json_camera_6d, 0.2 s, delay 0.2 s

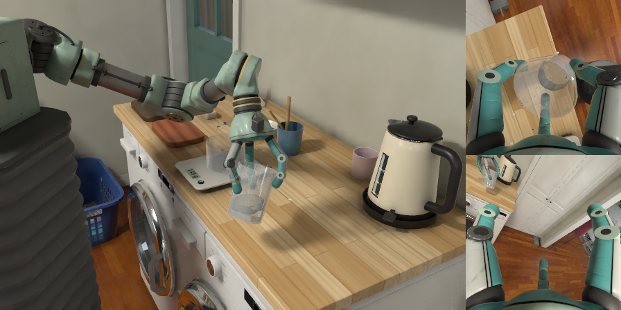R -391 38 434, 97 7 25, 22 29 -93, 142, tips 0 -82 147, 71 41 147, -71 41 147. L 53 60 933, 14 99 -2, -79 10 -60, 77, tips 0 54 146, 37 -15 146, -41 -19 146. Camera 624, 0 -89 -45
{"right": {"position": [-0.391, 0.038, 0.434], "rotation": [0.137, -0.954, -0.266, 0.221, 0.291, -0.931], "gripper": 0.142, "thumb": [0.000, -0.082, 0.147], "index": [0.071, 0.041, 0.147], "middle": [-0.071, 0.041, 0.147]}, "left": {"position": [0.053, 0.060, 0.933], "rotation": [0.595, -0.103, -0.797, -0.792, 0.096, -0.603], "gripper": 0.077, "thumb": [0.000, 0.054, 0.146], "index": [0.037, -0.015, 0.146], "middle": [-0.041, -0.019, 0.146]}}

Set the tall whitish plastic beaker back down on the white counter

{"right": {"position": [-0.391, 0.038, 0.433], "rotation": [0.136, -0.955, -0.265, 0.221, 0.290, -0.931], "gripper": 0.142, "thumb": [0.000, -0.082, 0.147], "index": [0.071, 0.041, 0.147], "middle": [-0.071, 0.041, 0.147]}, "left": {"position": [0.080, 0.122, 0.886], "rotation": [0.363, 0.017, -0.932, -0.895, 0.284, -0.344], "gripper": 0.062, "thumb": [0.000, 0.027, 0.142], "index": [0.018, 0.000, 0.140], "middle": [-0.013, 0.006, 0.134]}}
